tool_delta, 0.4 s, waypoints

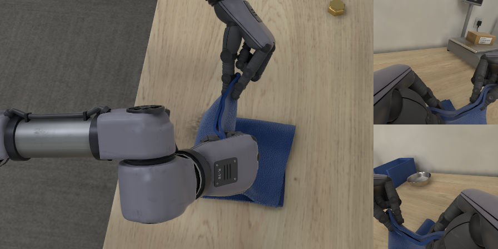R 36 780 480, -6 73 68, 100 3 6, 0, tips 13 37 126, 21 51 126, 5 45 63, -12 43 56, -28 40 51. L 55 779 571, -29 73 -62, -92 -2 40, 0, tips 12 -38 126, 21 -53 126, 5 -45 63, -12 -43 56, -28 -40 51. Base. Camera 918, -2 84 55, 100 2 0

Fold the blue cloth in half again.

R495511503506499506501t504519494i499487494m500500500r500500500l500500500 L494490502493499495500t504480494i499517493m500500501r500500500l500500501
